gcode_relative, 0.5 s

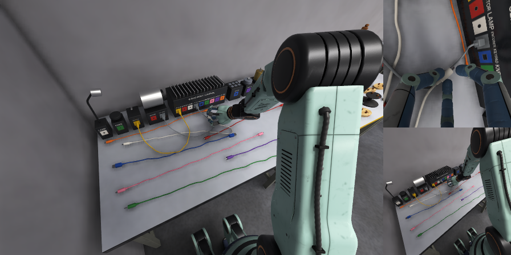R 544 -124 33, 66 26 -70, 65 -67 36, 18, tips 0 -13 147, 21 12 147, -11 7 146. Base. Camera 53 181 593, 62 -24 -75, -37 -93 0

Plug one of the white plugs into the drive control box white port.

G91 G1 X-8.7 Y-7.9 Z-0.5 A0.9 B-2.4 C-13.7 S2.9
